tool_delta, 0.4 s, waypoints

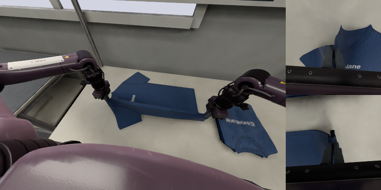R 377 526 234, 0 100 1, -18 1 -98, 4. L -237 524 349, 0 100 1, 19 -1 98, 4. Base. Head 11 54. Camera 653, 0 81 59, 100 0 0

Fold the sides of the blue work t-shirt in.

R500459457500500500498 L500541457500500500496 B500500500
